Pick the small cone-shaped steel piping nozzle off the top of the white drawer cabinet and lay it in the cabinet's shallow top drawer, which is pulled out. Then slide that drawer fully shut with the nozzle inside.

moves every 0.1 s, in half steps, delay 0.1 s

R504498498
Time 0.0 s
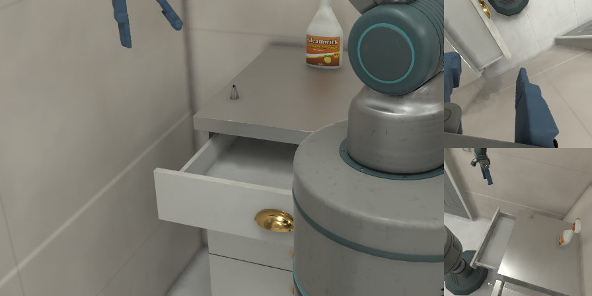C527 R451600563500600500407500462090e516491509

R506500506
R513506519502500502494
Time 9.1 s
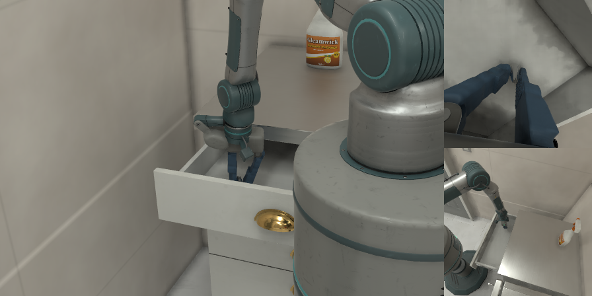C527 R499703596494599512400494502015e518548560

hold
hold
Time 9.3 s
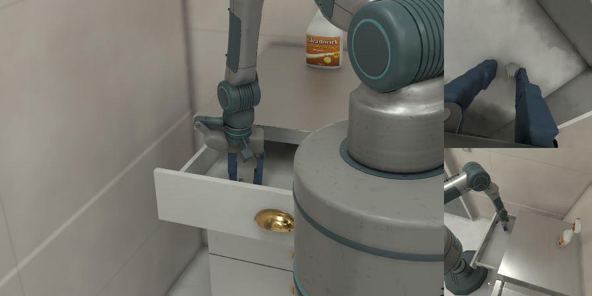C527 R499703596494599512400494502045e518549560

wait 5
R502498500
hold
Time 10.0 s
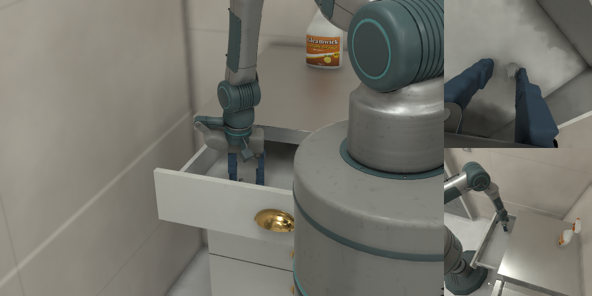C527 R499703596494599512400494502045e518549560

R500498500
hold
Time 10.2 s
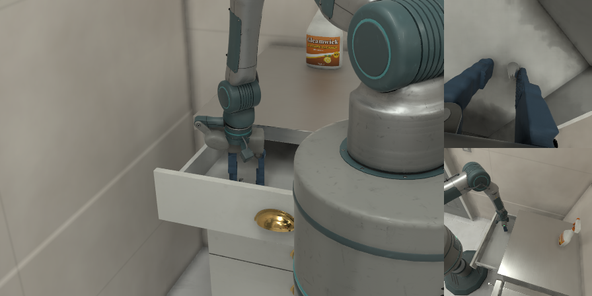C527 R499703596494599512400494502045e518549560

hold
R502482498
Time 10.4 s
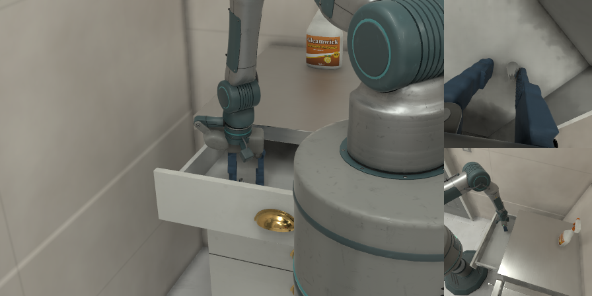C527 R499703596494599512400494502045e518549560

R502460498
R500428500
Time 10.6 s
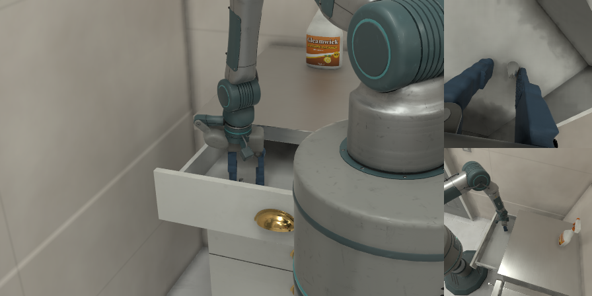C527 R499699596494599512400494502045e518546559

R500404496
R497390490502502502500
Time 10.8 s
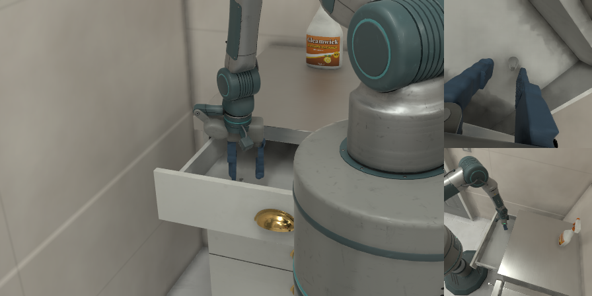C527 R499690596494599512400494502045e519537556

R491392475502506502500
R479414449502510506500
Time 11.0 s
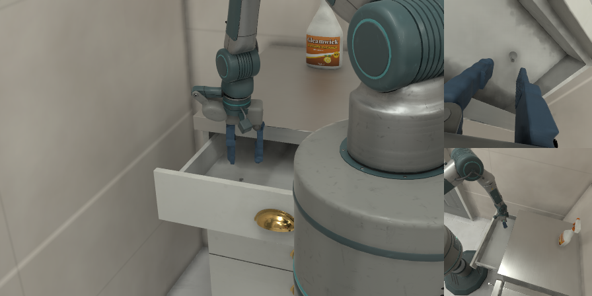C527 R499682595493599513400493503045e520532554

R464438424504514508500
R457468406505518510500
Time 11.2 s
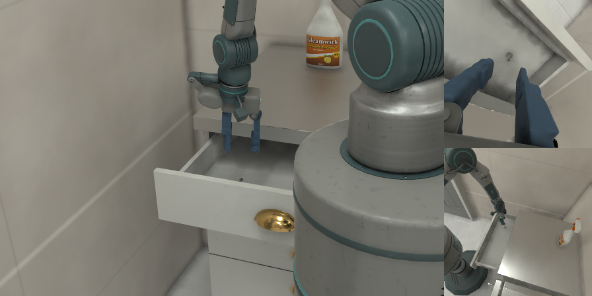C527 R496673589492599515401491507046e520523549

R453486399503520512500
R454498395503520514500
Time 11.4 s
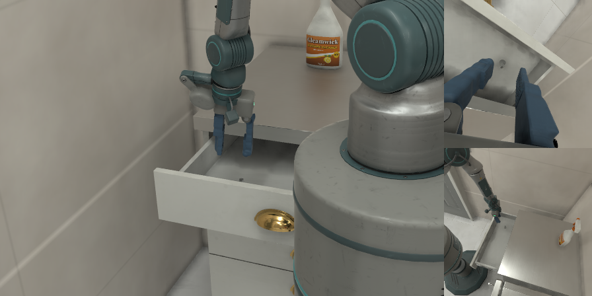C527 R491671579489598517402486514045e517518543

R450502395501520516500
R451518399501520518500
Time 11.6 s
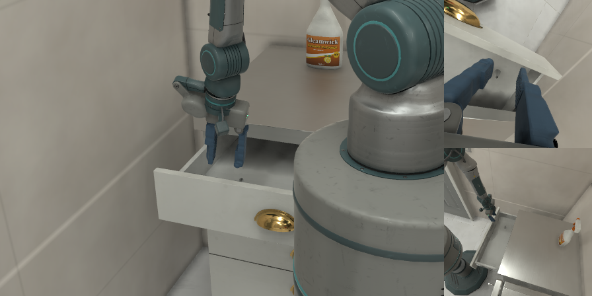C527 R485671566484597520405480522045e509516536

R459542414499518516500
R477576449499514514500
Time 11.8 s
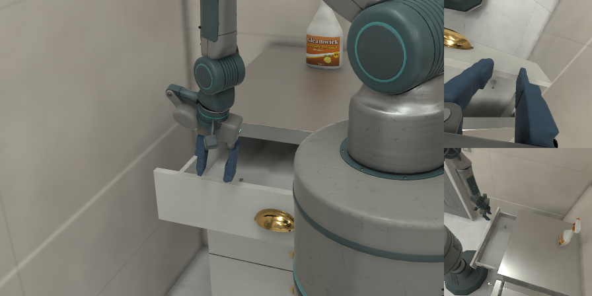C527 R480675557480596522408474529045e503519533

R493598484501510510500
R507602514502508506500
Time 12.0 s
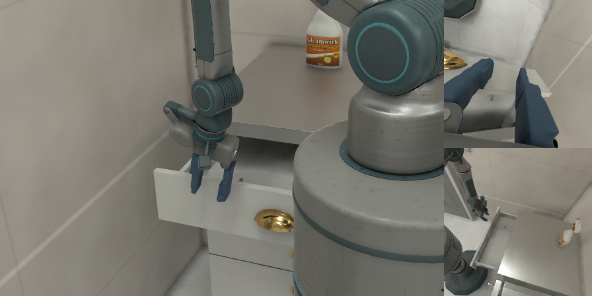C527 R479685554478595523410471533046e497529536

R514588529502506504500
R518552535502504502500
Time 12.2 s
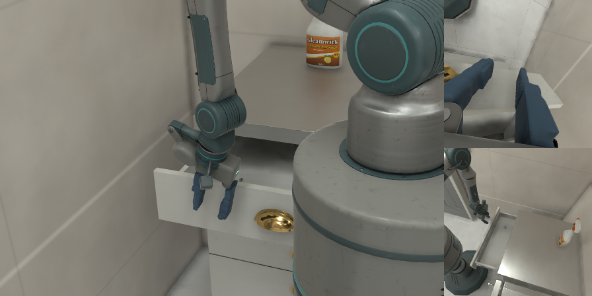C527 R480695557478594524411470535046e496539541

R518520533504502500500
R516500531
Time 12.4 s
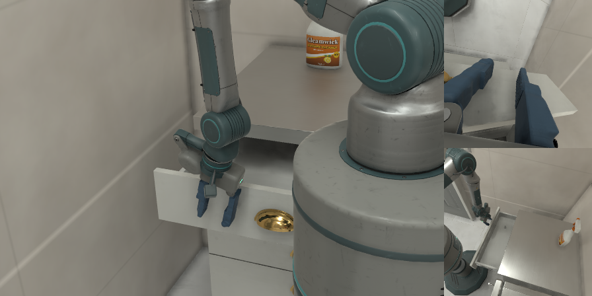C527 R481697560477594525411469535045e497541542

R516498531506500498500
R521496547514500497500
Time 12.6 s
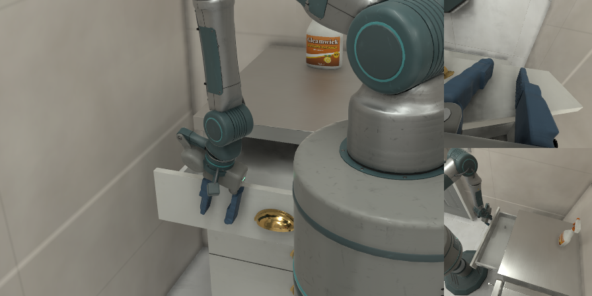C527 R483698563478594526411469535045e499542544

R530496572524502493500
R537494594530502492500
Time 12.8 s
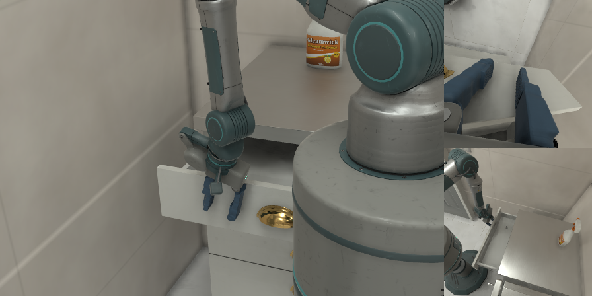C527 R486698571480592534411468533046e501543547

R542492602533504490500
R544492605533506486500
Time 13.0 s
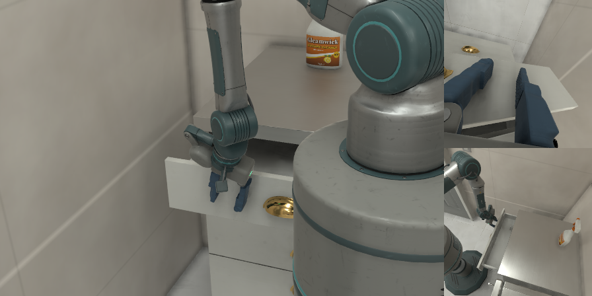C527 R490697581483588545410468530046e503546550

R546492605533508484500
R546494603531508482500
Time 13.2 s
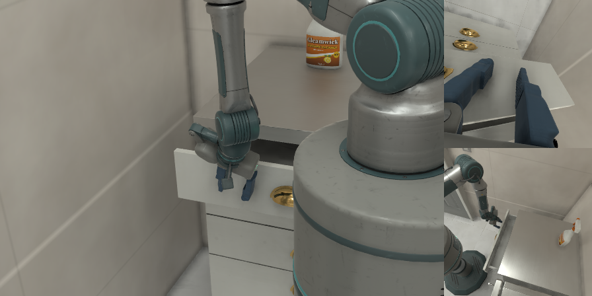C527 R495697592490583555409469529045e505549552

R547494601529508484500
R543494592519506487500
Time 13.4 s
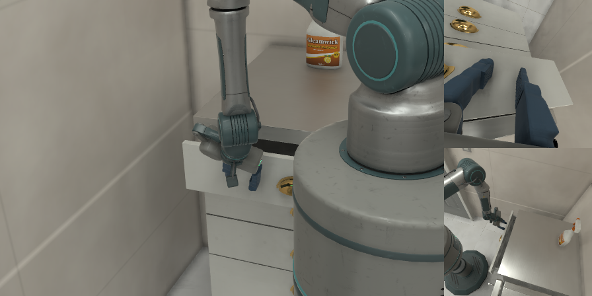C527 R499697603496577564408472528045e507553554

R538494582508504492500
R531494564502502496500
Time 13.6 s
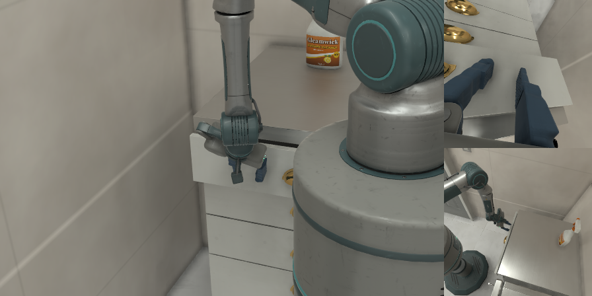C527 R502697610499575567408473529045e509554556

R522494545
R516496531500500498500
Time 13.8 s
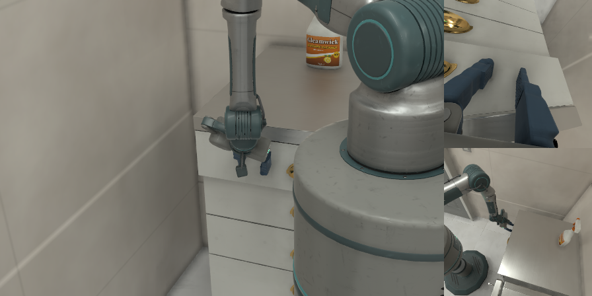C527 R505697616500574567408474529045e513554558

R513496525
R507498512500500498500
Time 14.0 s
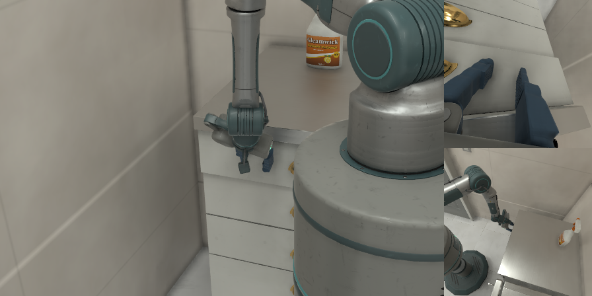C527 R507696620501574567408475529045e515555560

hold
hold
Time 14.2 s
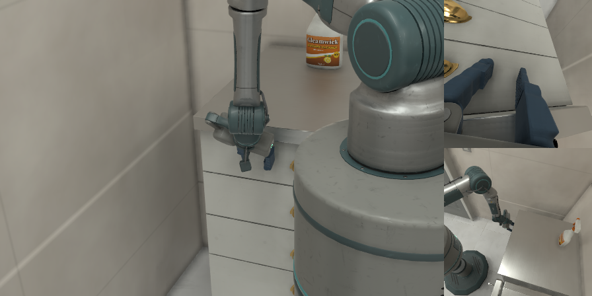C527 R507696621501574567408475529045e516555560

hold
hold
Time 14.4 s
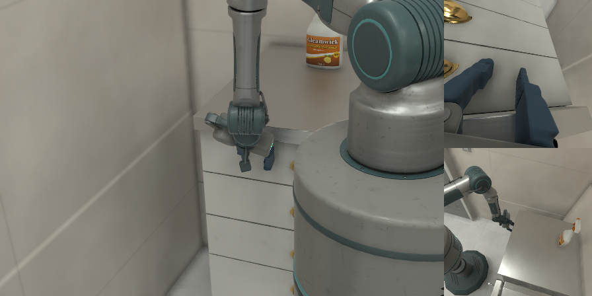C527 R507696621501574567408475529045e516555560

hold
R497496486
R490492469500500500514
R477484443
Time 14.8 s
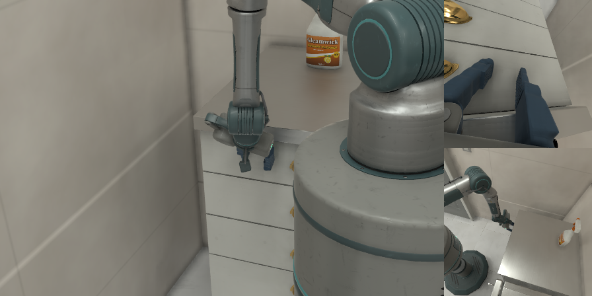C527 R507696619501574567408475529045e514554559

R468476424500500500536
R465468414
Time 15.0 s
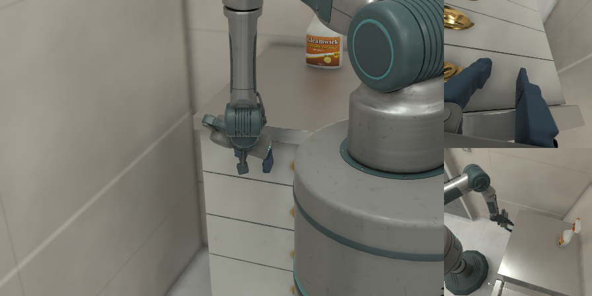C527 R505695615501574567408475529057e512553558

R468464418500500500511
R475470437
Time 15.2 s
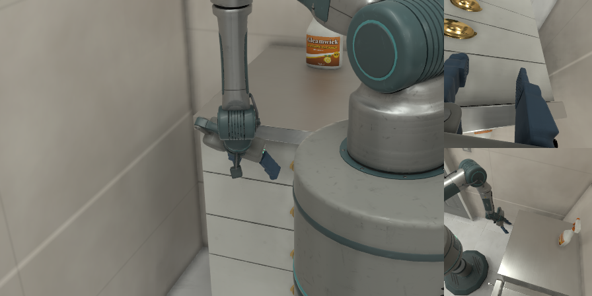C527 R501692606501574567408475529082e507549553

R484478461
R493490482
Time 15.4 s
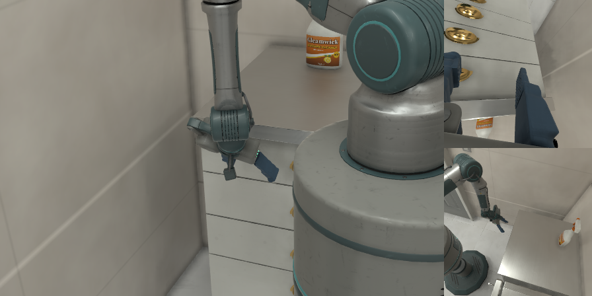C527 R498688598501574567408475529090e501545548

hold
hold
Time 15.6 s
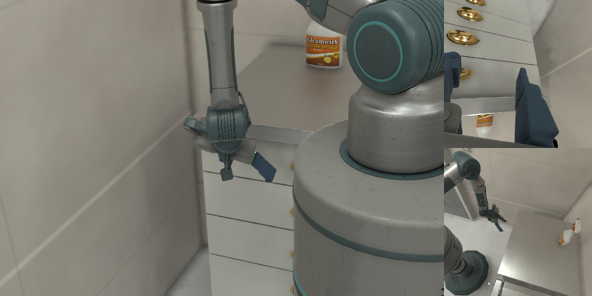C527 R497688596501574567408475529090e501545547

hold
hold
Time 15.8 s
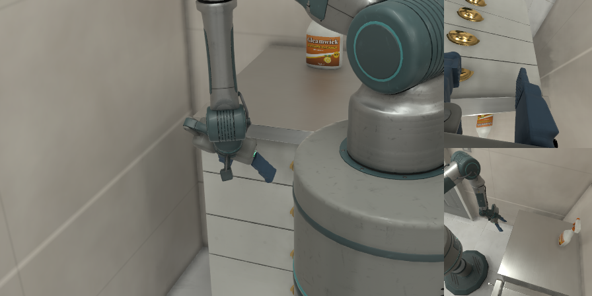C527 R497688596501574567408475529090e501545547

hold
hold
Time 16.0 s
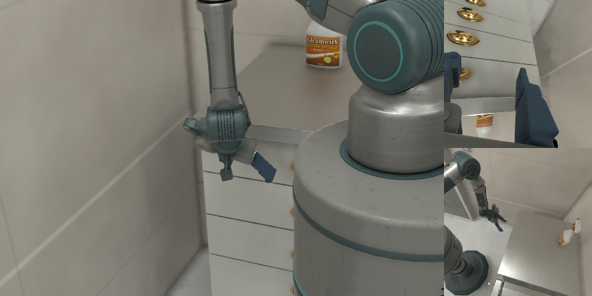C527 R497688596501575567408475529090e501545547

hold
hold
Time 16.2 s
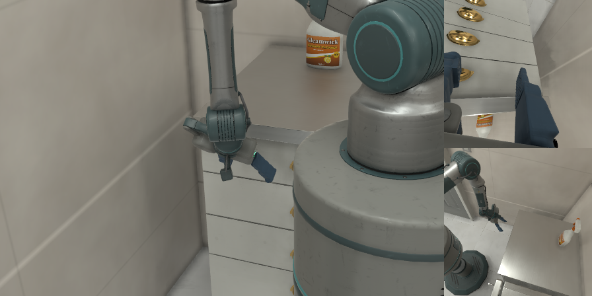C527 R497688596501575567408475529090e501545547

hold
hold
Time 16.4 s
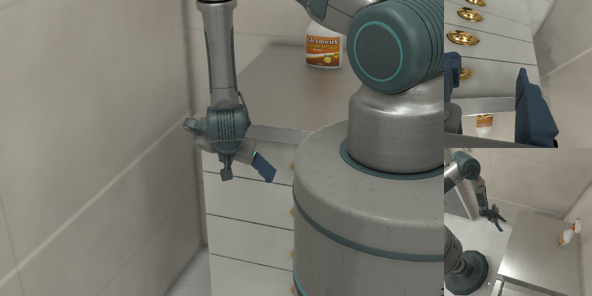C527 R497688596501575567408475529090e501545547

done
